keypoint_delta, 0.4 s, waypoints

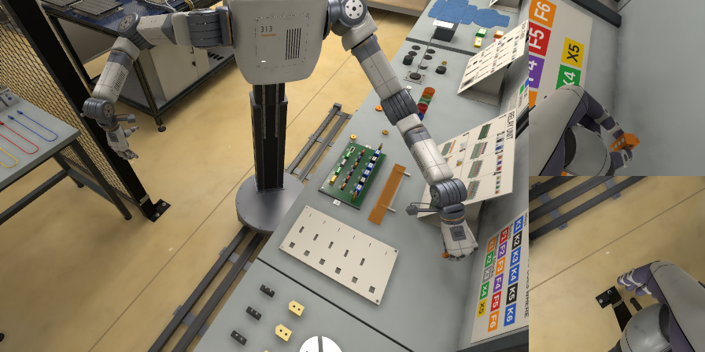R -541 809 843, 13 71 69, -12 71 -70, 96, tips 15 -12 123, 21 106 124, 4 106 125, -13 107 122, -28 104 102. L 560 855 371, 34 94 1, -2 0 100, 2, tips 15 -33 124, 16 -57 126, 6 -44 65, -10 -41 57, -22 -41 52. Base. Camera 910, -1 78 63, 100 2 0

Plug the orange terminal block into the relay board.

R500500500t500500500 L489473525498501499500501508t502487495i503514495m500500498r500499499l500500499 B500500500
